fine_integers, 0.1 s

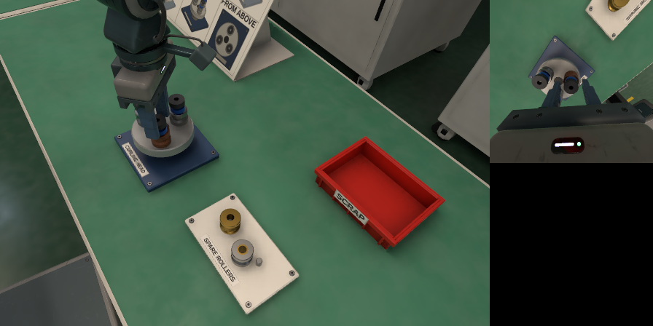R 487 -1 114, 0 0 -100, -63 -78 0, 42. Base. Camera 398 -412 528, 33 51 -79, 87 -48 5
48660,-62,11429,29603,-10488,34,4194,0,0,0

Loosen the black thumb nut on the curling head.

48679,7,11418,27910,-14403,21,4194,9,0,0
